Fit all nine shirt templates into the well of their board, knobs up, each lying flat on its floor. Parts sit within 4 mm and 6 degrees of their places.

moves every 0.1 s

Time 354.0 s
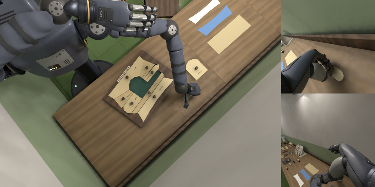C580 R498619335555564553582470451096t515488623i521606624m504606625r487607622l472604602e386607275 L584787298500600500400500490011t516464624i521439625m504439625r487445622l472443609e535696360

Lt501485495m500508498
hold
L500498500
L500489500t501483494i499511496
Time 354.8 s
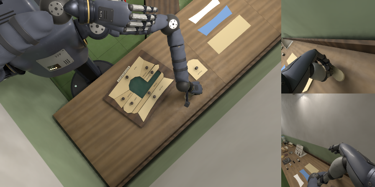C580 R498619335555564553582470451096t515488623i521606624m504606625r487607622l472604602e386607275 L584778298500600500400500496010t515465624i521440626m504440626r487446622l472444609e535692365

L496490500500515500500
L494495501500516500500
L493496501500516500500
L492496502500517500500
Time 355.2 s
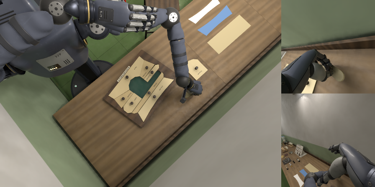C580 R498619335555564553582470451096t515488623i521606624m504606625r487607622l472604602e386607275 L582775298500600500402500519010t515465624i522440625m504440626r487446622l472444609e535688371

L490497501500517500500
L489497501500516500500
L489497502500516500500
L488497502500517501500
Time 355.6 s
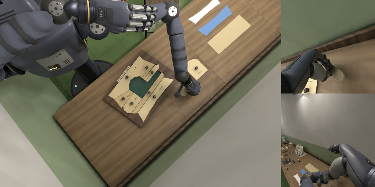C580 R498619335555564553582470451096t515488623i521606624m504606625r487607622l472604602e386607275 L577773298500600500410500543010t515465624i522440625m504440626r487446622l472444609e534685376

L487498503500516501500
L487498503500516500500
L487499503500516500500
L488499503499516500500
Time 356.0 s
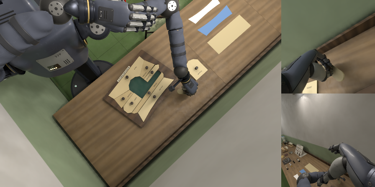C580 R498619335555564553582470451096t515488623i521606624m504606625r487607622l472604602e386607275 L572773300500600501423500563010t515465624i522440625m504440626r487446622l472444609e533682381

L489499503499517500500
L490500503500517500500
L490500503500516501500
L490500503500516501500
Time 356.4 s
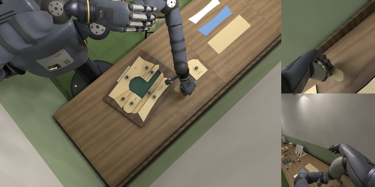C580 R498619335555564553582470451096t515488623i521606624m504606625r487607622l472604602e386607275 L567773301500600500441500580010t515465624i522440625m504440626r487446622l472444609e532680384

L490500504500516500500
L490500504500517500500
L489499504500517500500
L489499504500517500500
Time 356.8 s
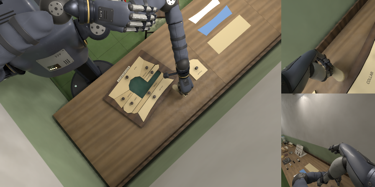C580 R498619335555564553582470451096t515488623i521606624m504606625r487607622l472604602e386607275 L563773303500600500462500592010t515465624i522440625m504440626r487446622l472444609e531678386

L489500504500516500500
L489500504500516500500m500508496
L489500505500517500500
L488500505500517500500
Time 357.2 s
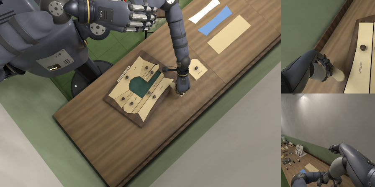C580 R498619335555564553582470451096t515488623i521606624m504606625r487607622l472604602e386607275 L559773305500600500485500599010t515465624i522440625m503440626r487446622l472444609e530678387

L487500505500517500500
L488499506500517500500
L489498506500517500500
L488499505500517500500
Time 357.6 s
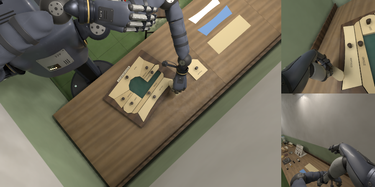C580 R498619335555564553582470451096t515488623i521606624m504606625r487607622l472604602e386607275 L553773307500600500510500599009t515465624i522440625m503440626r487446622l472444609e530677387

L488500506500516500500
L488501507500516501500
L488501507500517501500
L487500507500517500500
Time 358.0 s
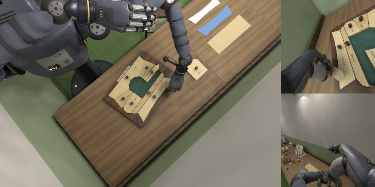C580 R498619335555564553582470451096t515488623i521606624m504606625r487607622l472604602e386607275 L548773310500600500534500594009t515465624i522440625m503440626r487446622l472444609e530677387

L487499507500516500500
L487499508500516500500
L486499509500516500500
L483500511500517500500
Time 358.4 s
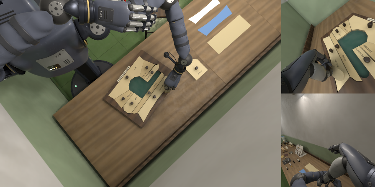C580 R498619335555564553582470451096t515488623i521606624m504606625r487607622l472604602e386607275 L543773314500600500556500583009t515465624i522440625m503440626r487446622l472444609e530677387

L481500513501517501500
L479501515501516501500
L478501515500516500500
L478501515500516500500
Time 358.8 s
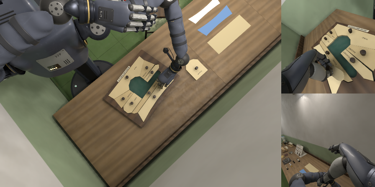C580 R498619335555564553582470451096t515488623i521606624m504606625r487607622l472604602e386607275 L534773320500600500575500567009t515465624i522440625m503440626r487446622l472444609e529676389

L479501514500516500500e498501505
L482502512500517500500
L486502510500516500500
L493500505501509501500
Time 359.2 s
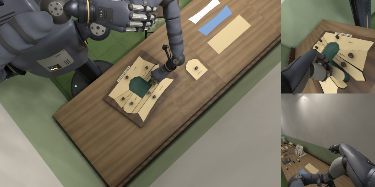C580 R498619335555564553582470451096t515488623i521606624m504606625r487607622l472604602e386608275 L527774325500600500588500547009t515465624i522440625m503440626r487446622l472444609e529676390

L497500502501503501500
hold
hold
L498506501500505500500
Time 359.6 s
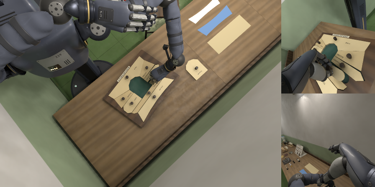C580 R498619335555564553582470451096t515488623i521606624m504606625r487607622l472604602e386608275 L526774326500600500590500544009t515465624i522440625m503440626r487446622l472444609e529676390

L497512502500509500500
L498517501500507500500
L500518500
L501511500
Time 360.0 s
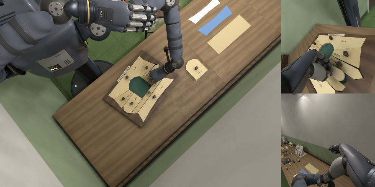C580 R498619335555564553582470451096t515488623i521606624m504606625r487607622l472604602e386608275 L525780326499600500593500536009t515465624i522440625m503440626r487446622l472444609e531680386

hold
L499500500
L499500500t500483494m502509496
hold
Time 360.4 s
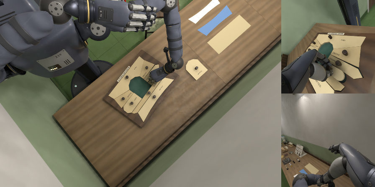C580 R498619335555564553582470451096t515488623i521606624m504606625r487607622l472604602e386608275 L525781326500600500593500536009t515465624i522440625m503440626r487446622l472444609e531680385

hold
L500501500500501500500
L500502501500502500500
L499502501500503500500
